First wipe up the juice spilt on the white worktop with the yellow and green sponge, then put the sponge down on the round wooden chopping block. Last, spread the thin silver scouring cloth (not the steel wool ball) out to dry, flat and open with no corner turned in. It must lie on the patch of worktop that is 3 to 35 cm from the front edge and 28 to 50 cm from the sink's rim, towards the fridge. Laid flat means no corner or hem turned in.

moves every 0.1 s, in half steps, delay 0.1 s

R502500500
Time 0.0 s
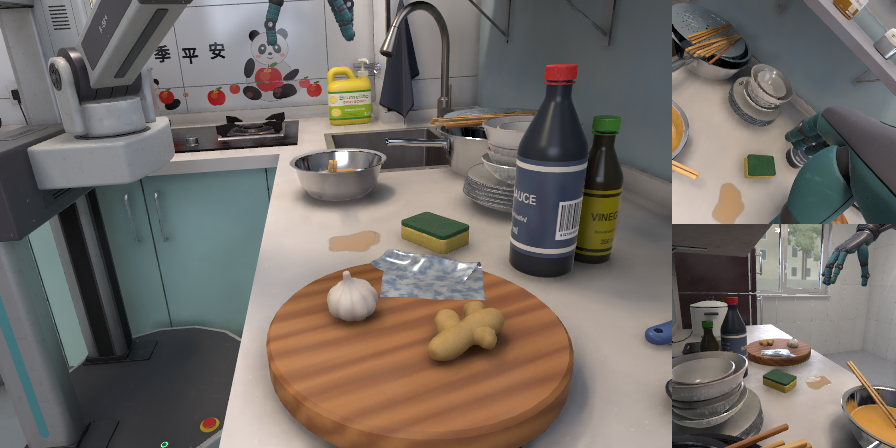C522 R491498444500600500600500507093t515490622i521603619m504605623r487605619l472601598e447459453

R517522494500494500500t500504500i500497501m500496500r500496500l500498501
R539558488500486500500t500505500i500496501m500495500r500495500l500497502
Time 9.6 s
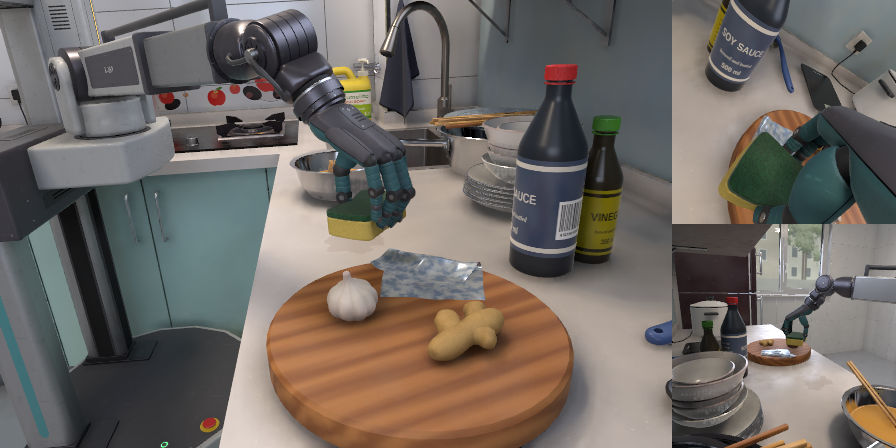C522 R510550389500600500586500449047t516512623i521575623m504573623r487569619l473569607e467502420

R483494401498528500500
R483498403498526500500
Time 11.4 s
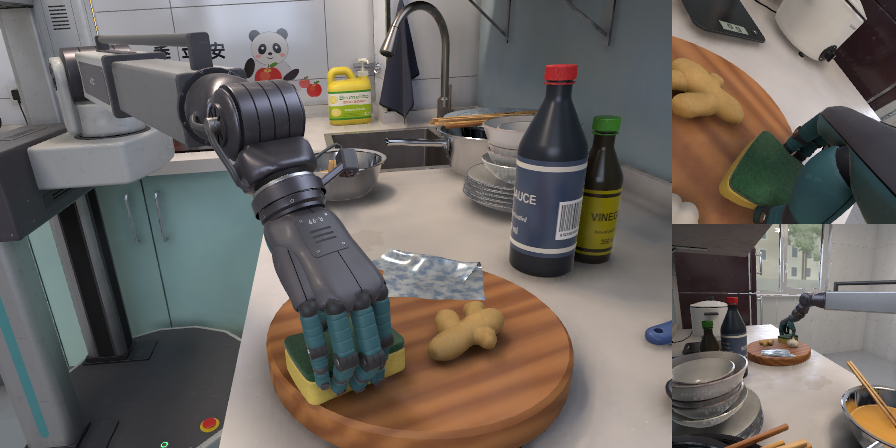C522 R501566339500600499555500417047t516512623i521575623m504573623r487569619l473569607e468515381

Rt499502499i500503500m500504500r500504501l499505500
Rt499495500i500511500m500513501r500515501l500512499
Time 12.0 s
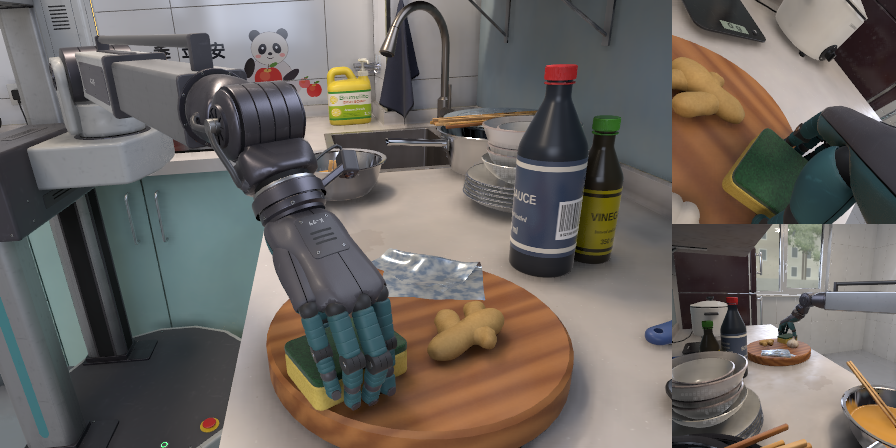C522 R501566339500600499555500417074t515503622i521592622m504591623r488590620l472588605e468515381

Rm500501500
Rt500501500
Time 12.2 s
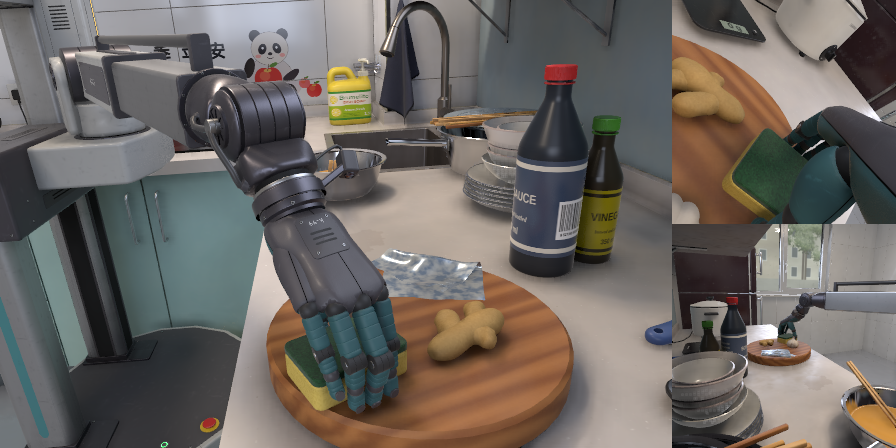C522 R501566339500600499555500417077t515501622i521594622m504593622r488593620l473591603e468515381

hold
hold
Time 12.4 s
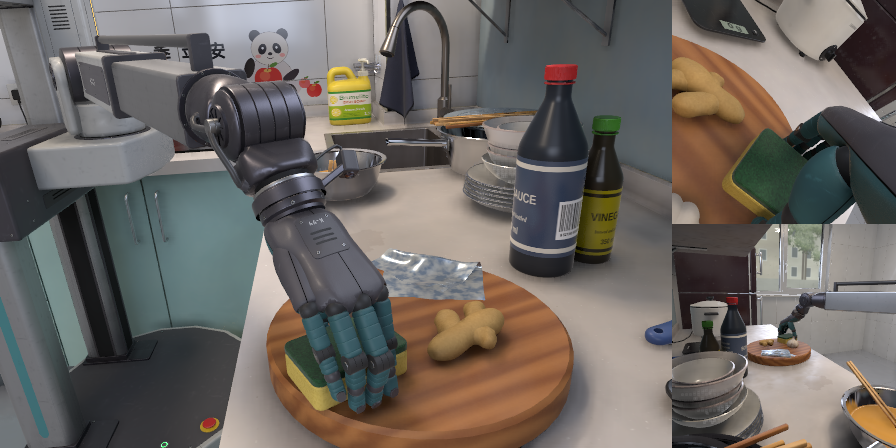C522 R501566339500600499555500417077t515502622i521593622m504593623r488594619l472593603e468515381

hold
hold
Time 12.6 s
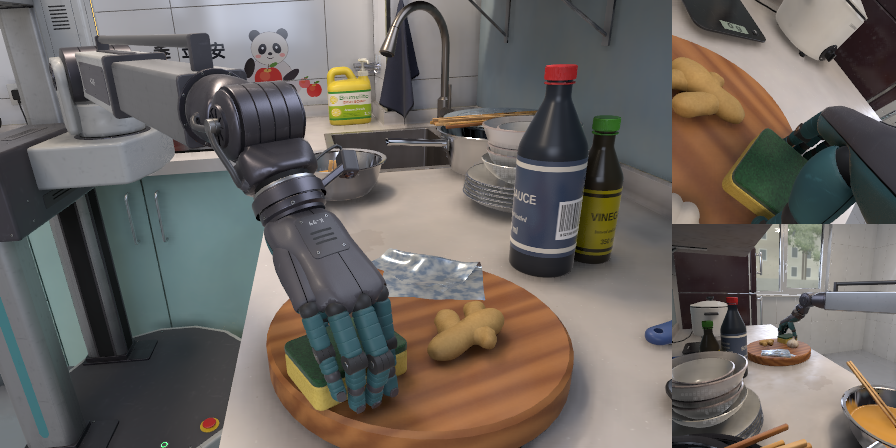C522 R501566339500600499555500417076t515502622i521593622m504593623r488594619l472593603e468515381

R504498504
hold
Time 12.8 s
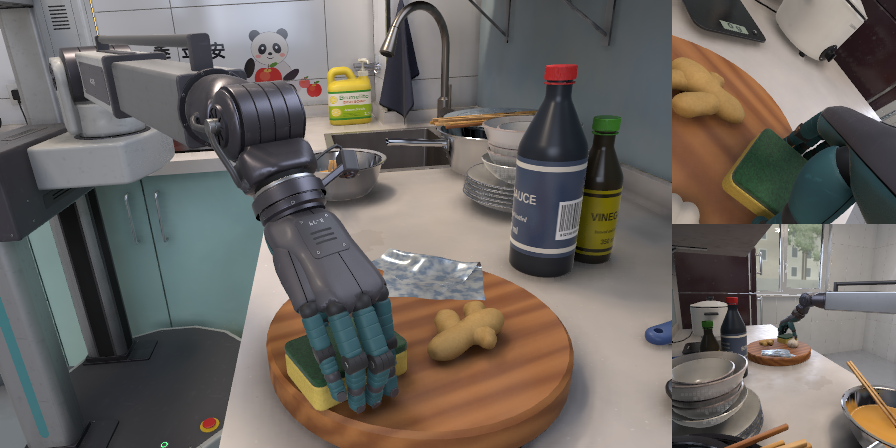C522 R501566339500600499555500417076t515502622i521593622m504593623r488594619l472593603e468515381

hold
hold
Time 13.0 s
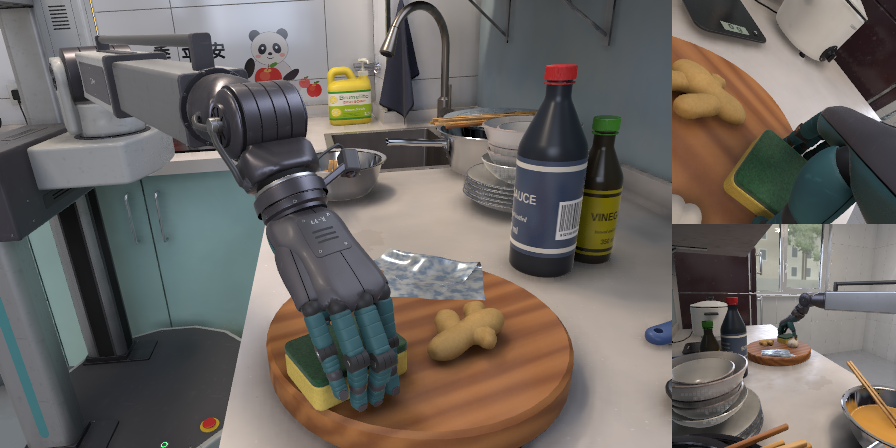C522 R501566339500600499555500417076t515502622i521593622m504593623r488594619l472593603e468515381

R500474502
R502448504t500501500i500498500m500498500r500498500l500499501
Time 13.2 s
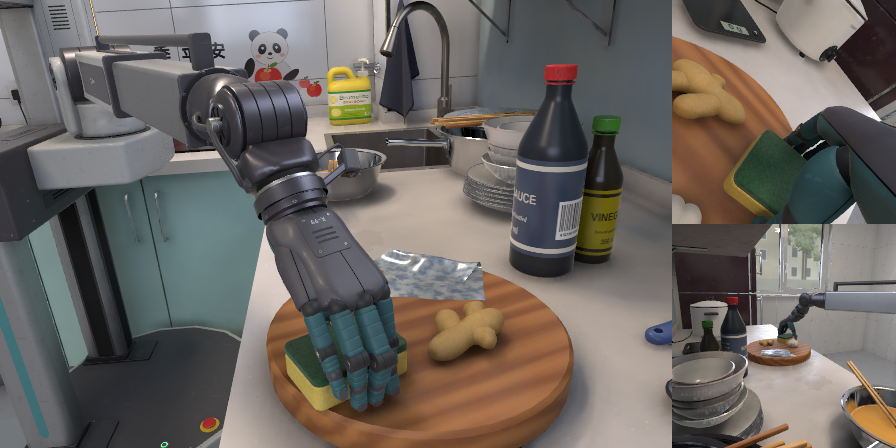C522 R501566339500600499555500417076t515502622i521593622m504593623r488594619l472593603e468515381

R505436509500508500500t500505500i500495501m500494500r500494500l500496502
R510440517502516500500t500508500i500492501m500491500r500491500l500493503
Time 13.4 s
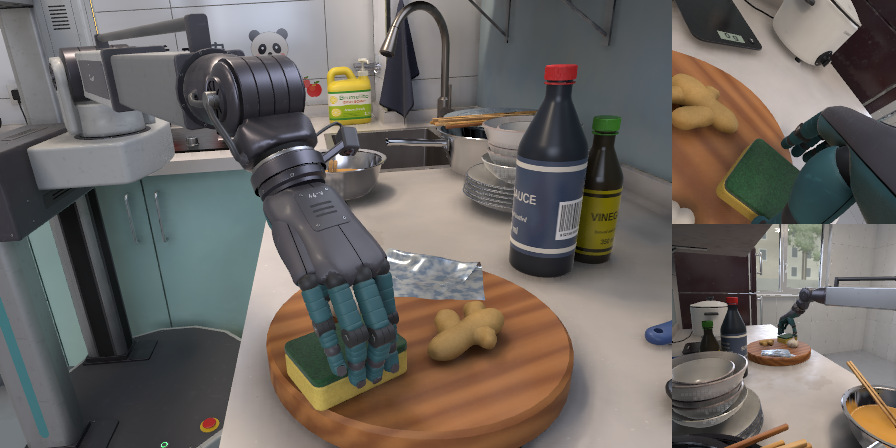C522 R502559339500600499555499416075t515503622i521592622m504592623r488593619l472593603e468510381

R517456530502522500500t500511500i500490501m500489500r500489500l500491503
R523476544500526500500t500509500i500489500m500489500r500489500l500490503
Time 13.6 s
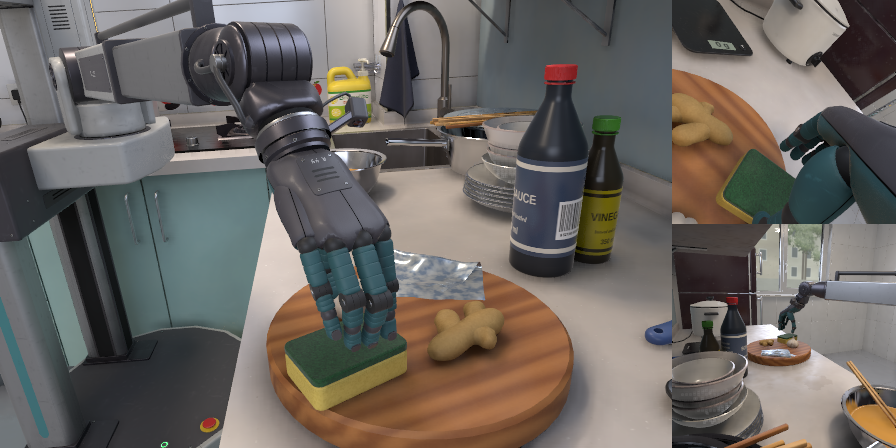C522 R503553341500600500549500413064t515508622i521587623m504587623r488587619l472588605e470504383

R530490553500528502500t500507500i500489500m500489500r500489500l500490502
R530498555502528502500t500505500i500491500m500489500r500489500l500489502
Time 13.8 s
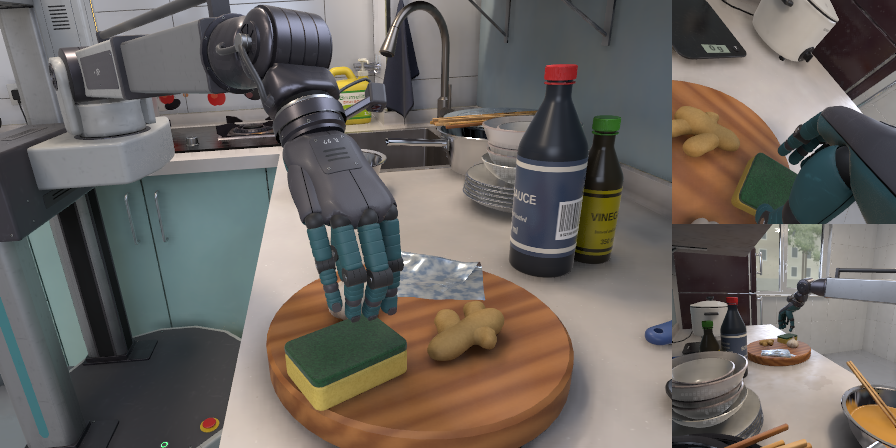C522 R505551347500600500539500408052t515513622i521580623m504580623r488580619l472582606e474502389

R532502557502530502500t500505500i500490500m500489500r500489500l501489501
R532502557502530502500t500506500i500494500m500495500r500495500
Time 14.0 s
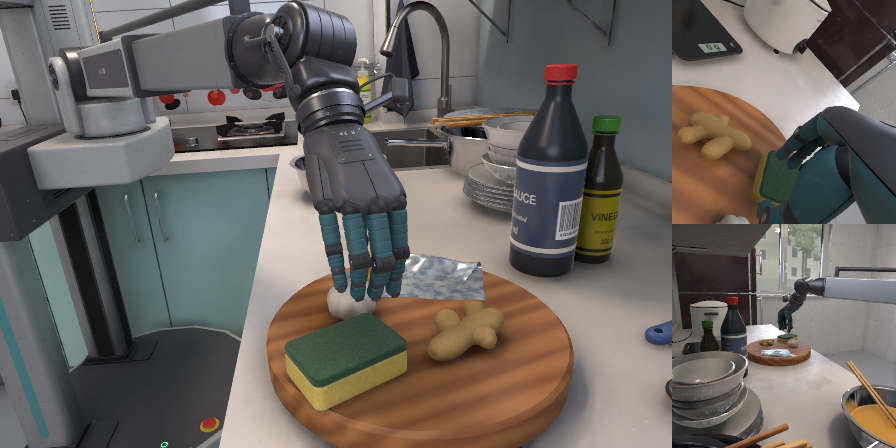C522 R508551353500600501529501404042t515517622i521574623m504573623r488574619l472575608e479502395

R530502557502530502500t500507500i500494500m500496500r500496500
R530502555502530502500t500508500l500499500
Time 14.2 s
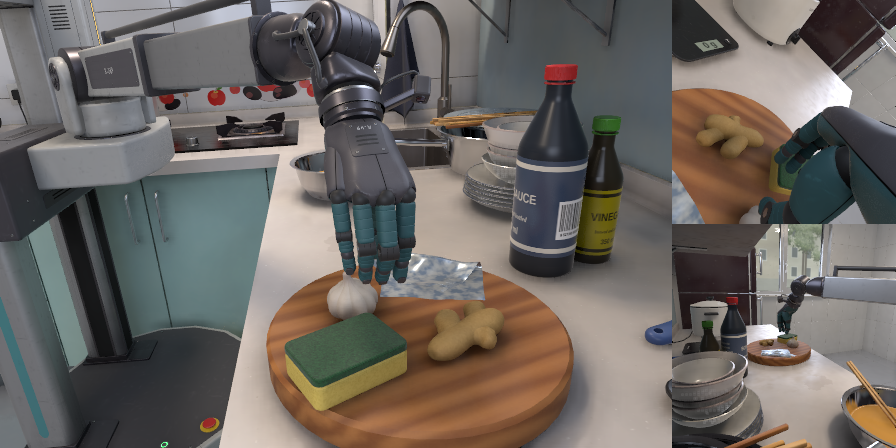C522 R512551359500600502517502402035t515520622i521570623m504569623r488569619l473570608e484502401

R530506553502530502500t500502500i500496500
R527512547502528502500t501513496i500491498m500495499
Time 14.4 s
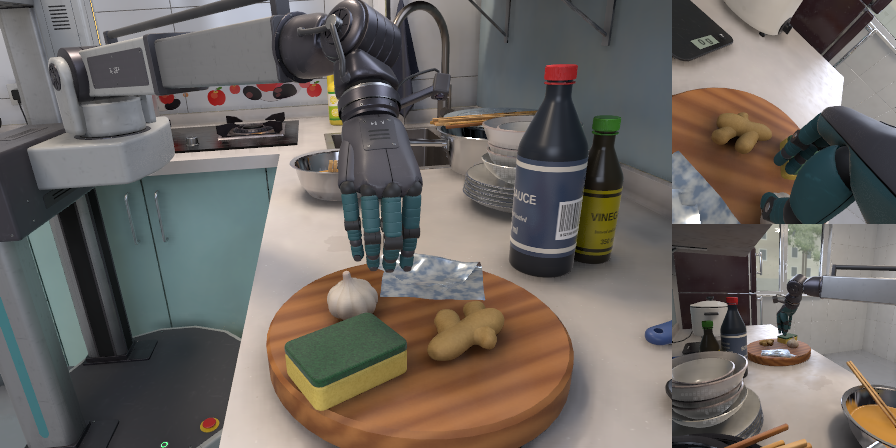C522 R515552365500600502506502400028t515524622i521568623m504568623r488568619l473570608e490502407

R522522538502522502500t500502500i500500499m500499500
R515532528500518500500t500504499i500499500
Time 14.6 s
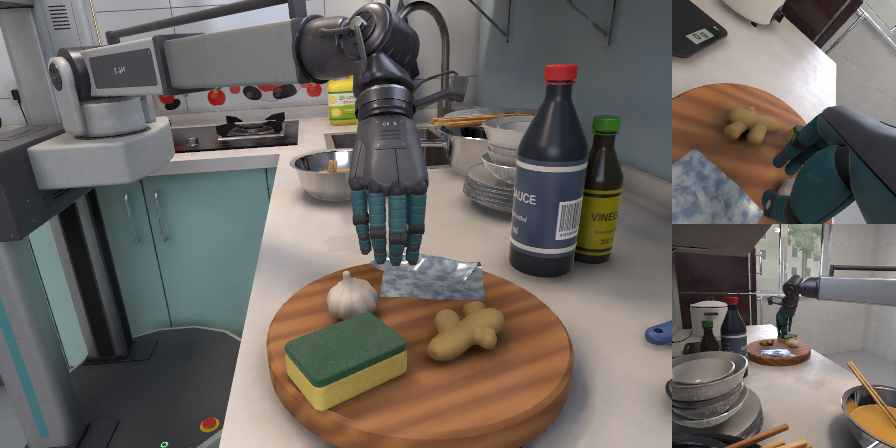C522 R517553370500600503495503400020t516529621i521563622m504565622r488568619l473570608e495503412

R513540523500516500500t499497502i500505501m500502501
R510542517502514502500
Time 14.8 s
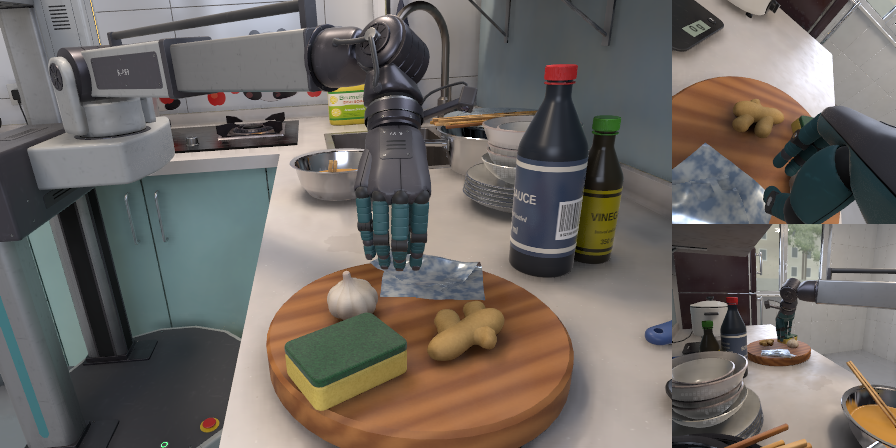C522 R519557372500600503489503401021t515529621i521565623m504566623r488568619l473570608e498506415

R507526509t500499501m500501500
R502508504500502500500
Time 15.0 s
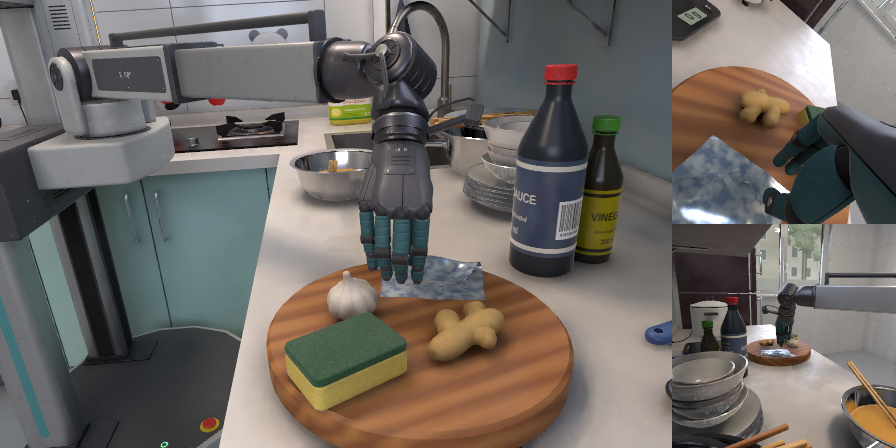C522 R520562374500600504484504401024t515528622i521567623m504567623r488568619l473570608e500510416

hold
hold
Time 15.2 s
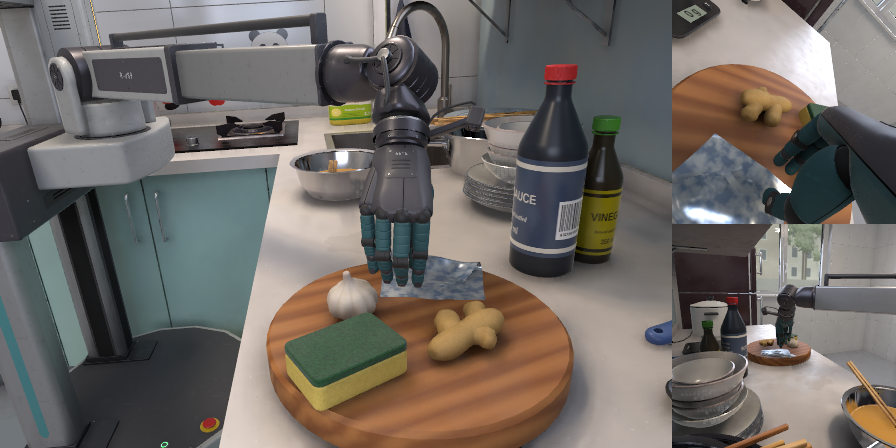C522 R520562374500600503484503401024t515528622i521567623m504567623r488568619l473570608e501511416

hold
R502504504
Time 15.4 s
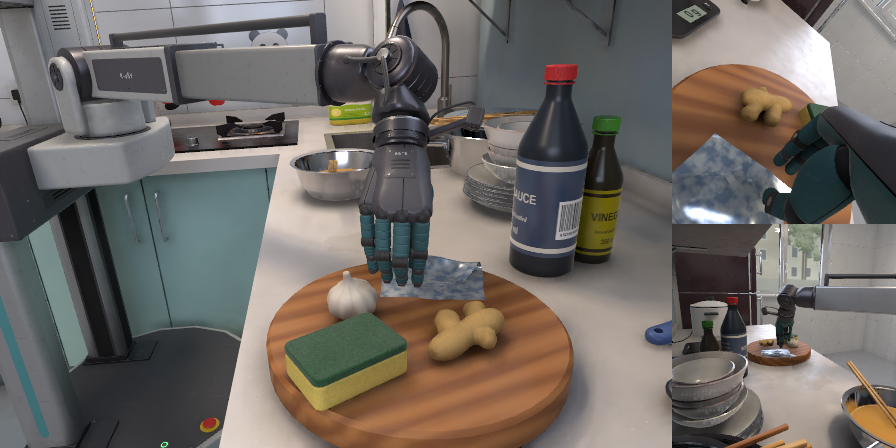C522 R520562374500600504484503401024t515528622i521567623m504567623r488568619l473570608e501511416

R505506506
R507508507500498500500
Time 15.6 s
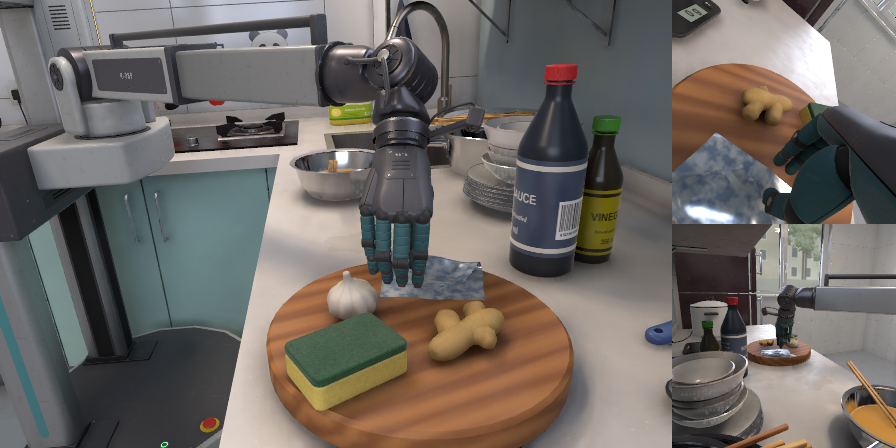C522 R520563374500600504484504401024t515528622i521567623m504567623r488568619l473570608e501511416

R505508508
R505508508500498502500
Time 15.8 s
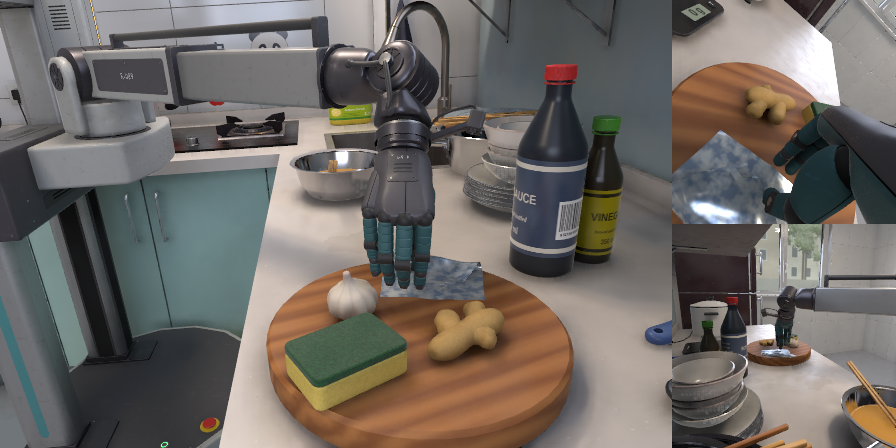C522 R520564375500600504485504401024t515528622i521567623m504567623r488568619l473570608e501512417

R505506506
R505506506
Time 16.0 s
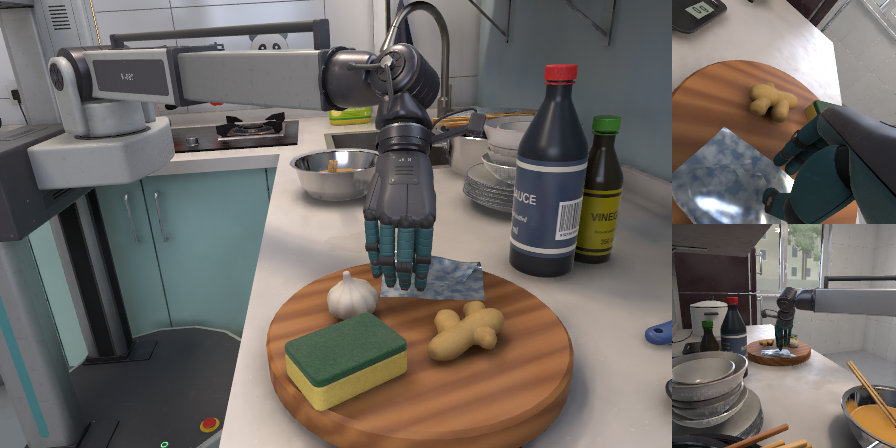C522 R521564376499600504485504401024t515528622i521567623m504567623r488568619l473570608e502513417

R505508508
R507508507500498500500
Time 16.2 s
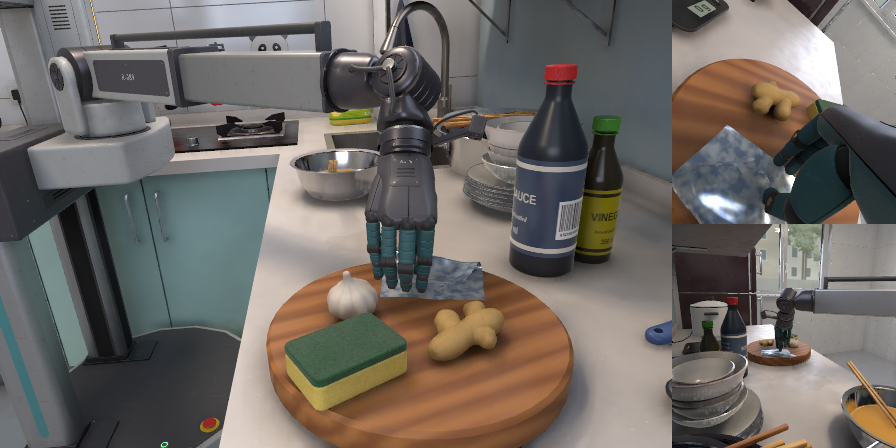C522 R521565376499600504485504401024t515528622i521567623m504567623r488568619l473570608e502513418

R505508506
R502508502
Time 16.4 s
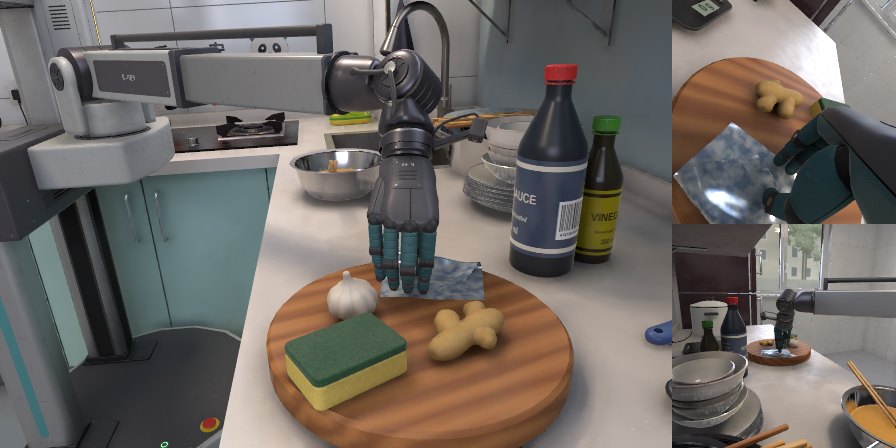C522 R522566377499600504486504401024t515528622i521567623m504567623r488568619l473570608e502514418

R502508498
R502510496
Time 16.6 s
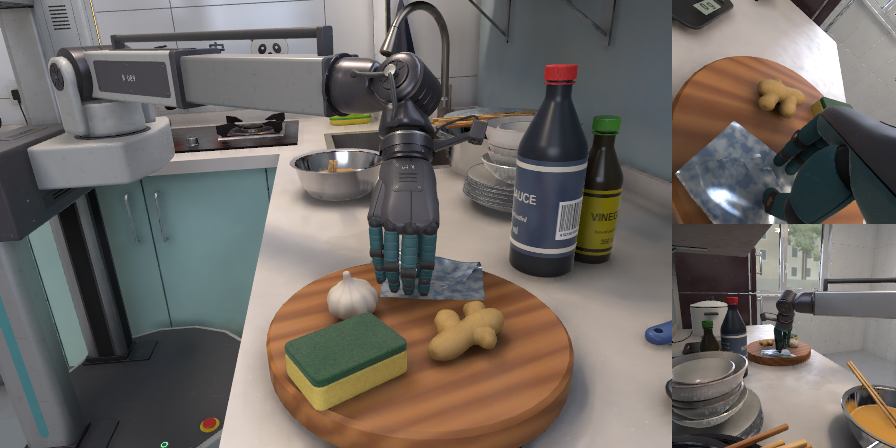C522 R522567377499600504486504401024t515528622i521567623m504567622r488568619l473570608e502515419

R502500502
hold
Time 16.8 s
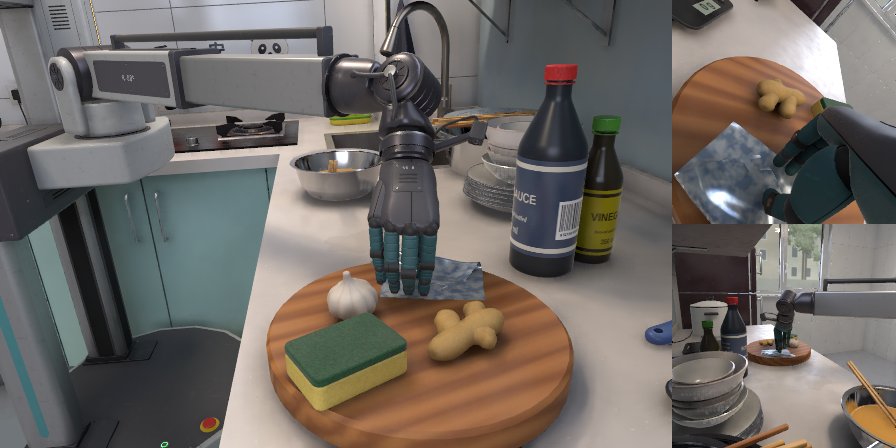C522 R522567377499600504486504401024t515527622i521566623m504566622r488568619l473570608e503515418

hold
hold
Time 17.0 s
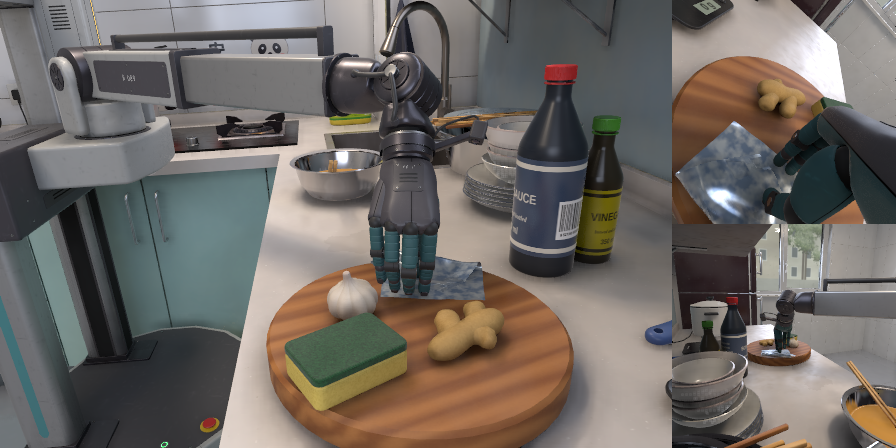C522 R522567377499600504486504401024t515528622i521567623m504567623r488568619l473570608e503515419

hold
hold
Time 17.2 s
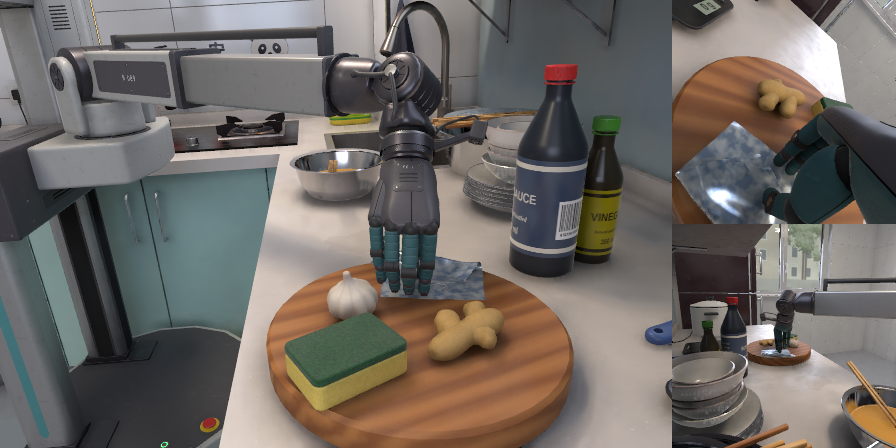C522 R522567377499600504486504401024t515528622i521567623m504567623r488568619l473570608e503515419

R500504502
R500506502
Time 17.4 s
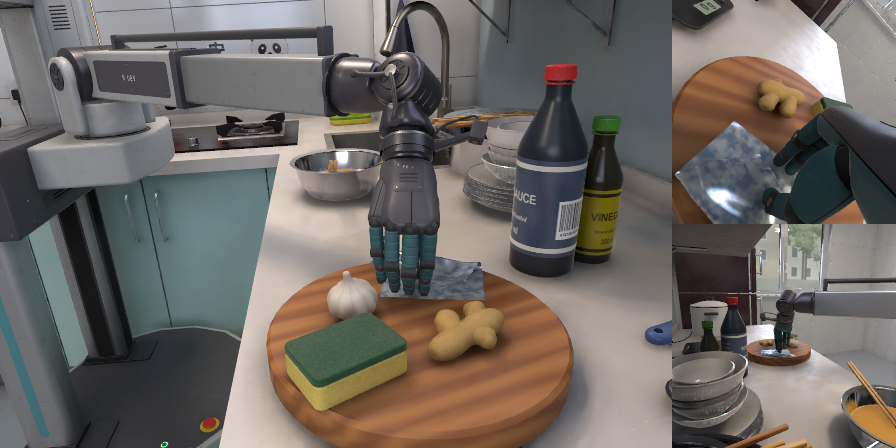C522 R522567377499600504486504401024t515528622i521567623m504567623r488568619l473570608e503515419

Ri500501500m501501501
hold
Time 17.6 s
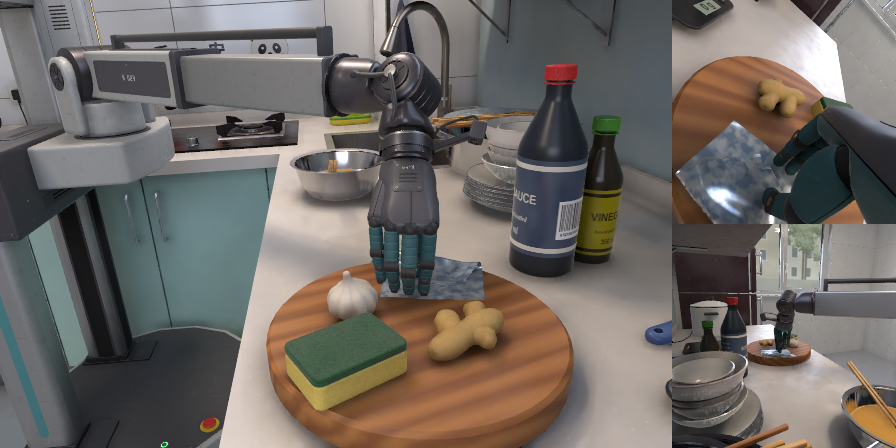C522 R522567377499600504486503401024t515528622i521567623m504567622r488568619l473570608e502515419

Rt500500499
Rt499500499
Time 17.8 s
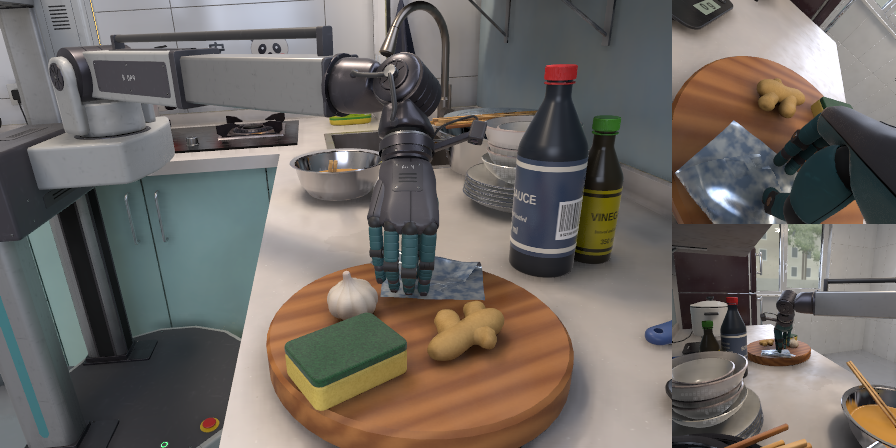C522 R522567377499600503486503401024t515528622i521567623m504567623r488568619l473570608e502515419

R502508502t499499500i500502500m500503501r500501500l500501500
R502506504t499495500i500506500m500508501r500505500l500504500
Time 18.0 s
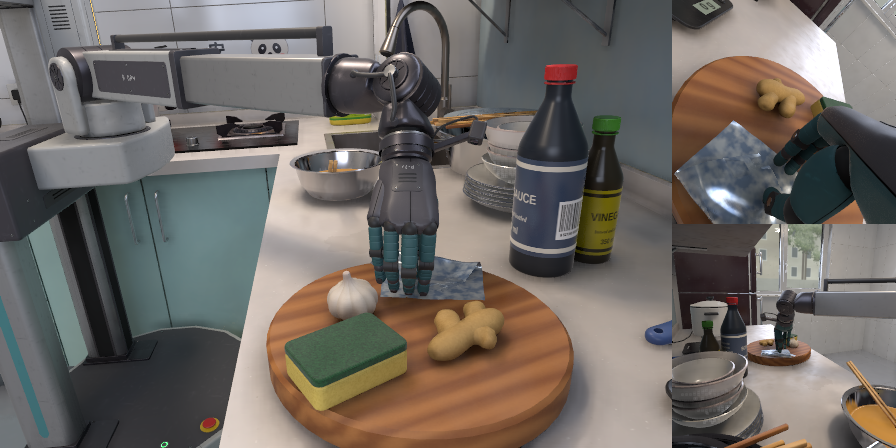C522 R522567377499600503486503401024t515528621i521567623m505566623r488568619l473570608e502515419

R503506506t500491501i500511500m500513501r500508500l500507500
R505506508t500489500i500515499m500517500r500511500l500510499
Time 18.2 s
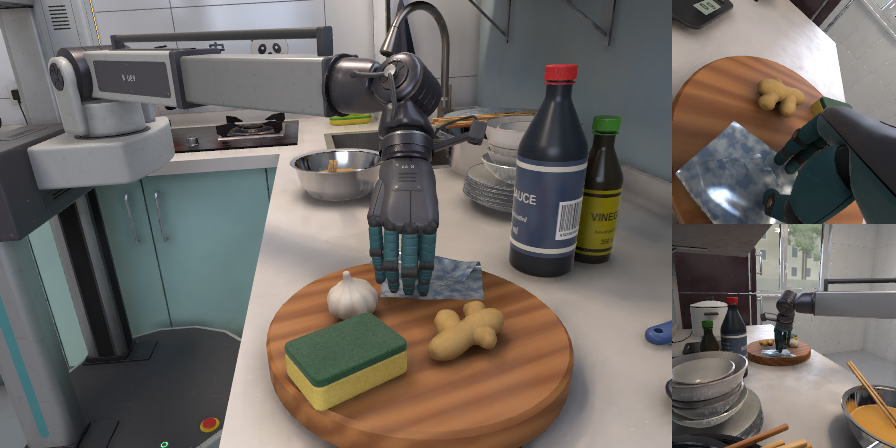C522 R522567378499600503486503401028t515526622i521570623m505568623r488571619l473572608e502515419

R503506508t501487500i500518499m499521500r500511500l500510498
R503506506t501485500i500520499m499522499r500511500l500511497
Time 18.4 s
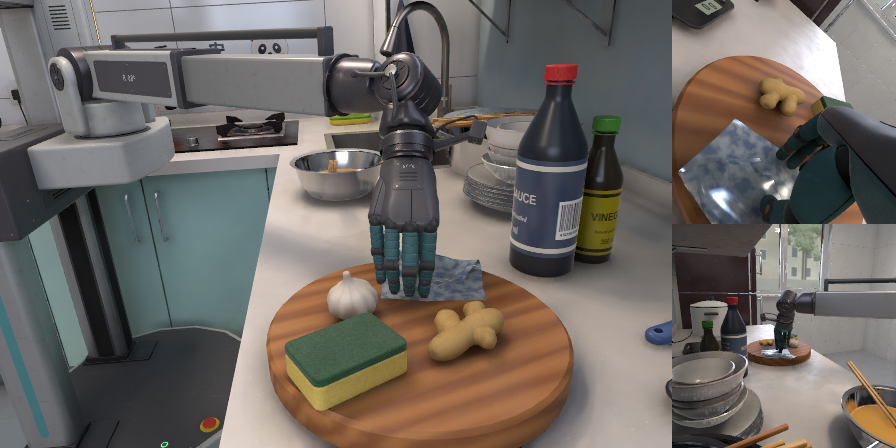C522 R522567378499600503486503401043t515519622i521578623m504577622r488577619l473578607e503515420

R503506506t500487500i500517498m499523498r500511500l500511497
R503506508t500488500i500517497m500521498r500511500l499510497
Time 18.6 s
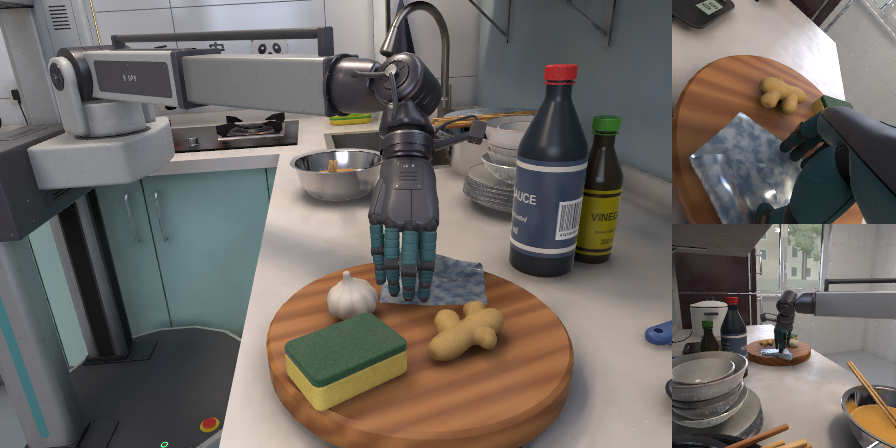C522 R522567379499600503486503401064t515511622i521590622m504590622r488584619l473585606e503515420

R503506508t500488500i500514496m500517498r500510500l500508497
R503504508t500489499i500511496l500505498
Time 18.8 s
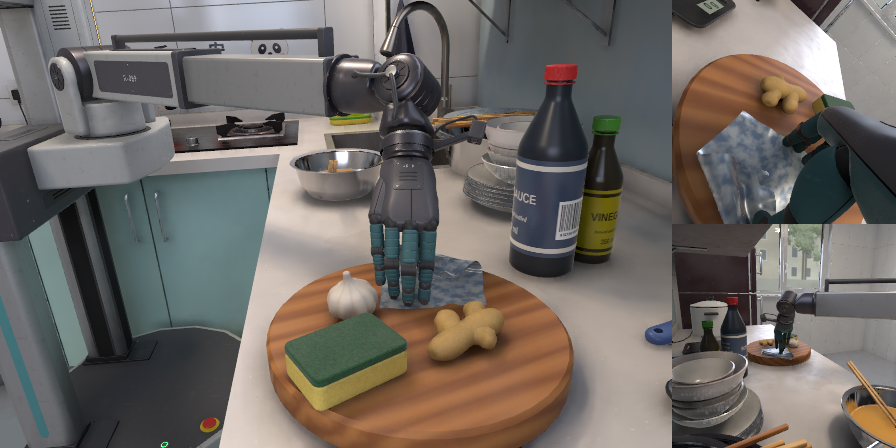C522 R522567380499600503486503401080t515505622i521599621m504602621r488591620l472591604e503515421

R503504508t500491500i500499501m500504500
R503504508t500509500m500493502r500502500l500502499
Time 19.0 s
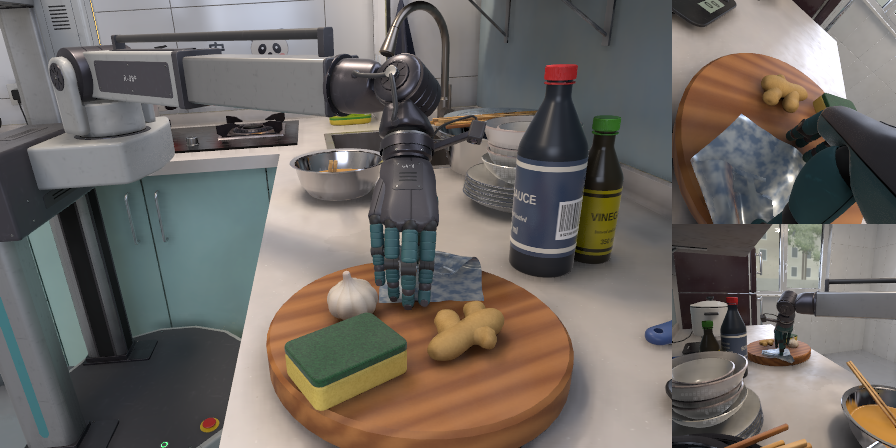C522 R522567380499600504486504401093t515498622i521606618m504609620r488595620l472594602e503515421

R503502508t501526500i500488504m500485504
R503502508t502540496i500483504m501481503
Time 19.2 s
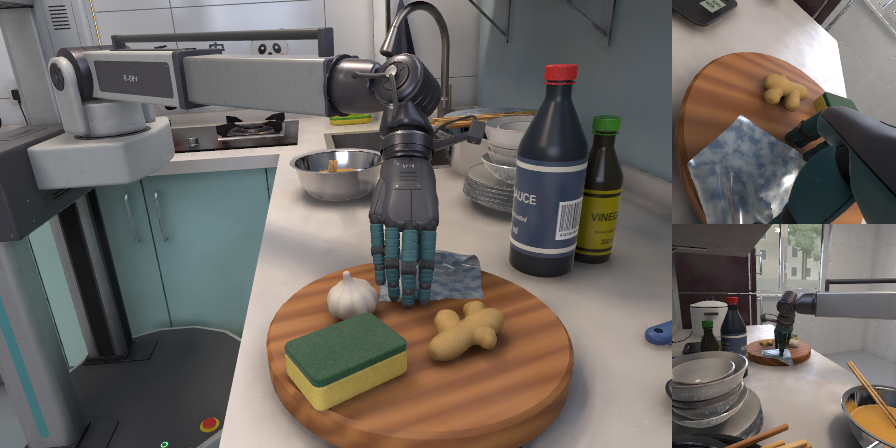C522 R522567381499600504486504401089t515500622i521601620m504607621r488596620l472595602e503515422

R503504508t502537494i500483503m501483502
R503506510t501519495m500486500r500497500l500497501
